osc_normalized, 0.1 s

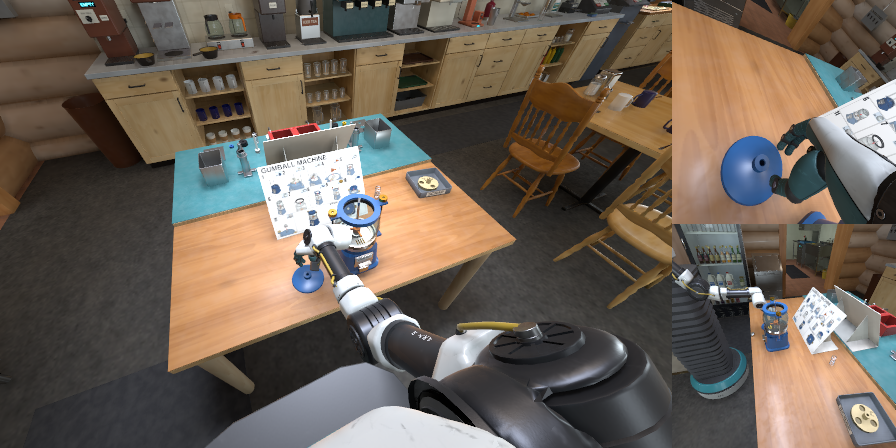R 555 -156 70, 0 0 -100, 78 63 0, 37, tips 14 21 124, 24 72 125, 7 72 125, -10 40 66, -21 39 59. Base. Head -25 48. Camera 63 -36 839, 61 -28 -74, -42 -91 0

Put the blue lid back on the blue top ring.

[-0.015, 0.018, -0.040, 0.000, 0.000, 0.000, 0.23, 0.000, 0.000, 0.000, 0.000, 0.000, 0.000, 0.000, 0.000, 0.000, 0.000, 0.000, 0.000, 0.000, 0.000, 0.000, 0.000, 0.000, 0.000, 0.000, 0.000]
